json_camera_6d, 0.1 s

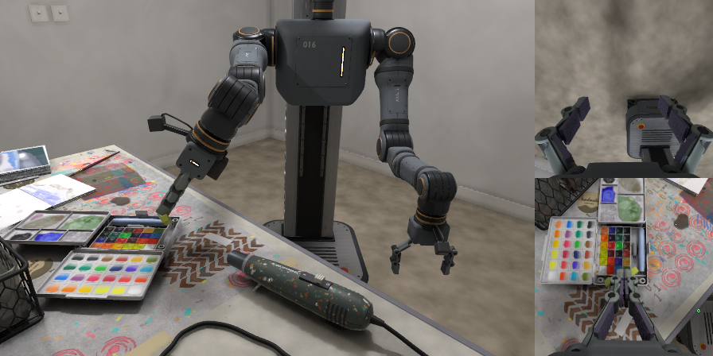R -182 51 690, -56 75 35, 4 -39 92, 0. L 367 228 926, 0 91 41, -100 -1 3, 106. Camera 1140, 0 -91 -41
{"right": {"position": [-0.182, 0.051, 0.690], "rotation": [-0.828, -0.529, -0.187, 0.044, -0.393, 0.918], "gripper": 0.000}, "left": {"position": [0.367, 0.228, 0.926], "rotation": [-0.030, 0.413, -0.910, -1.000, -0.009, 0.029], "gripper": 0.106}}

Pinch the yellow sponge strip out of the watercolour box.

{"right": {"position": [-0.182, 0.051, 0.690], "rotation": [-0.828, -0.529, -0.187, 0.044, -0.393, 0.919], "gripper": 0.000}, "left": {"position": [0.367, 0.228, 0.926], "rotation": [-0.030, 0.412, -0.911, -1.000, -0.009, 0.029], "gripper": 0.106}}
